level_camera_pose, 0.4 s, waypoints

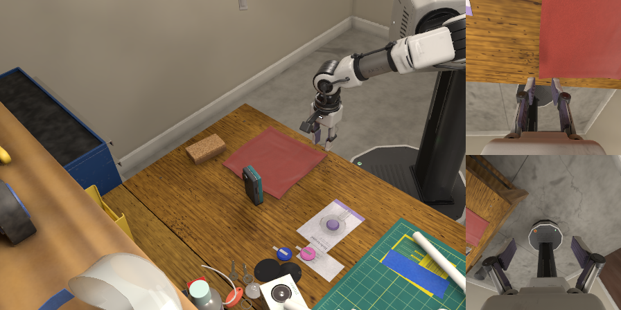R -30 628 1381, 0 100 0, 4 0 100, 96. L 163 850 928, -4 100 4, -72 -6 69, 30. Camera 915, -7 68 73, 99 11 0
R492657595500600500504500600096 L541713482496600504428494569030

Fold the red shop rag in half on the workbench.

L541725483496600504428494569030
